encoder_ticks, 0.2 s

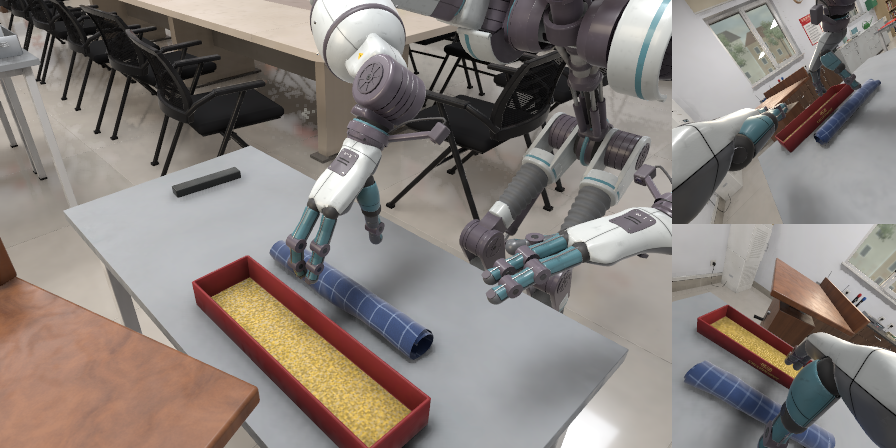R joints 146 15 -115 87 72 -60 80, 873 89 888, 0 0 -100, 100 3 0, 119, tips 24 -11 153, 30 130 154, 6 131 155. L joints 5 113 13 115 47 -10 58, 757 379 893, 35 -14 -93, -86 35 -38, 35, tips 73 -128 92, 38 -177 120, 6 -189 126. Torso joints 283. Base. Camera 1303 581 1363, -54 -64 -55, -76 65 -2
3705,2220,737,3042,2871,1370,2953,119,24,-11,153,30,130,154,6,131,155,2109,3332,2198,3358,2577,1932,2714,35,73,-128,92,38,-177,120,6,-189,126,283,0,0,2048

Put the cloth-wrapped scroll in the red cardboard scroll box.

3703,2220,736,3042,2869,1371,2955,111,21,-5,153,30,122,154,6,125,155,2109,3332,2198,3358,2577,1932,2714,35,72,-128,92,38,-176,121,7,-189,126,283,0,0,2048
